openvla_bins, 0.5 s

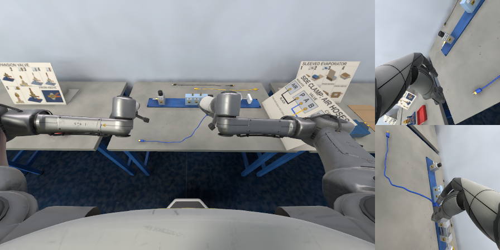R 109 -57 641, 31 30 90, -69 -58 43, 0, tips 18 40 122, 19 64 123, 7 49 68, -11 47 60. L -295 -36 669, -42 53 73, -3 80 -60, 19, tips 16 -26 122, 18 -74 124, 7 -47 81, -11 -43 72. Base. Head 0 53. Camera 714, 0 -60 -80

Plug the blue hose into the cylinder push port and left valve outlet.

128 128 128 128 128 128 0 128 128 128 128 128 128 128 128 128 128 128 128 129 172 168 129 129 129 30 128 124 127 128 131 127 128 128 127 129 128 128 128 128 128 128 128
